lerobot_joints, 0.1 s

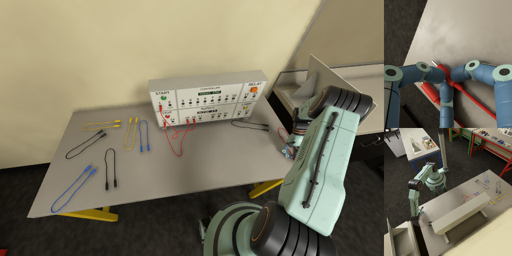R joints 43 67 73 -21 66 -28, 283 -413 6, -57 3 -82, 82 -3 -58, 10, tips 0 -13 131, 12 5 132, -12 5 132. Torso joints 320. Base. Head -9 54. Camera 40 200 762, 58 -9 -81, -15 -99 0
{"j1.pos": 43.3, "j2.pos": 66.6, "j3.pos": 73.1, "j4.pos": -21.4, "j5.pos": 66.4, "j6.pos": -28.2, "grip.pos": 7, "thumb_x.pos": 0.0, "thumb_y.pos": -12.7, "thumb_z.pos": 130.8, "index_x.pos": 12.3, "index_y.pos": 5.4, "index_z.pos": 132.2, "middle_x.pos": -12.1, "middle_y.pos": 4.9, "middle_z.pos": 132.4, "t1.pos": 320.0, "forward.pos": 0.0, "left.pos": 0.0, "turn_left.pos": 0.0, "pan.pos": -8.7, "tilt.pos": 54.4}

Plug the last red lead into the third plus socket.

{"j1.pos": 43.4, "j2.pos": 66.4, "j3.pos": 73.2, "j4.pos": -21.4, "j5.pos": 66.9, "j6.pos": -28.2, "grip.pos": 0, "thumb_x.pos": 0.0, "thumb_y.pos": -11.1, "thumb_z.pos": 130.4, "index_x.pos": 7.6, "index_y.pos": 4.7, "index_z.pos": 129.9, "middle_x.pos": -7.9, "middle_y.pos": 4.3, "middle_z.pos": 129.9, "t1.pos": 319.8, "forward.pos": 0.0, "left.pos": 0.0, "turn_left.pos": 0.0, "pan.pos": -8.5, "tilt.pos": 54.3}
